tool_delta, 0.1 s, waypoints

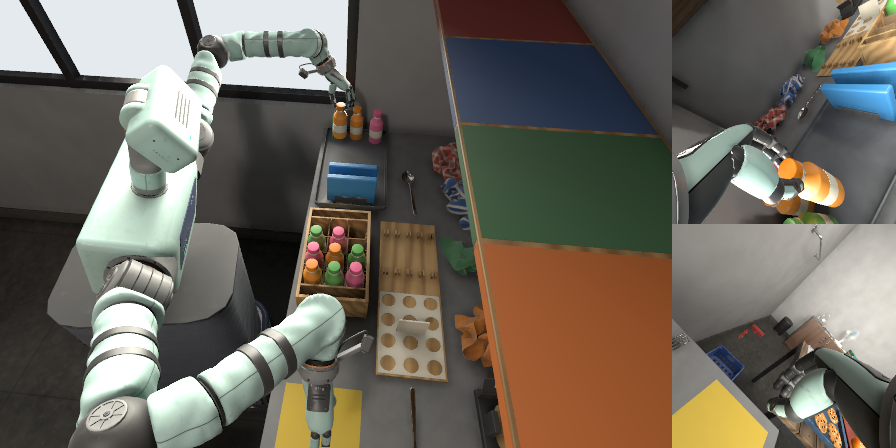R -16 703 125, -1 99 -14, -8 -14 -99, 11, tips 13 27 105, 18 51 105, 3 52 105. L 21 683 1050, 0 100 0, -95 0 32, 22, tips 13 -22 104, 18 -56 106, 3 -56 105. Base. Camera 1645, 1 77 63, 100 -1 0

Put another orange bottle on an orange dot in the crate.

R500500500500500500499t500500500i500500499m501499500 L503498444500500500486t503481494i499513496m501504498 B500500500
